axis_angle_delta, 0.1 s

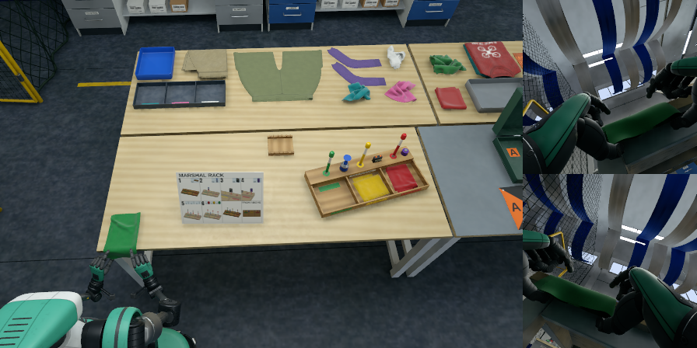R 488 -58 -13, 90 42 8, -9 0 100, 42, tips 15 9 124, 15 87 126, 6 44 75, -10 40 66, -21 39 60. L 488 58 -13, 90 -42 8, 8 0 -100, 41, tips 15 -8 125, 15 -85 126, 6 -44 74, -10 -40 66, -21 -39 59. Base. Camera -172 -658 1725, 53 -3 -84, -5 -100 0

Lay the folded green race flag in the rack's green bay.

right position: -0.9 0.0 0.2; rotation: -0.37 -0.81 0.46 0.1; gripper: 3.6; thumb: 0.0 0.4 0.0; index: 0.0 -0.5 0.0; middle: 0.0 0.0 0.0; ring: 0.0 0.0 0.0; little: 0.0 0.0 0.0
left position: -0.8 0.0 0.2; rotation: -0.27 -0.63 -0.73 0.1; gripper: 3.4; thumb: 0.0 -0.3 0.0; index: 0.0 0.4 0.0; middle: 0.0 0.0 0.1; ring: 0.0 -0.1 0.0; little: 0.0 0.0 0.1
base: 0.0 0.0 0.0
